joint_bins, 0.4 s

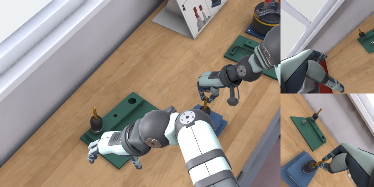R joints 151 5 -55 131 -42 8 -29, 397 -409 151, 3 0 -100, 98 -17 3, 1, tips 13 29 105, 13 46 106, 6 37 53, -9 36 47. L joints 152 -2 58 84 60 -29 -4, 509 -18 347, 0 0 -100, -100 0 0, 81, tips 13 10 103, 18 -89 104, 3 -89 105, -11 -90 102. Torso joints 729. Base. Camera 258 470 1229, 23 -59 -77, -94 -35 -1

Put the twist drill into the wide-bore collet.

128 128 128 128 128 128 128 14 128 120 130 127 136 130 128 128 128 128 128 128 128 128 128 128 128 128 128 255 128 128 128 128 128 128 128 128 128 128 128 128 128 128 128 128
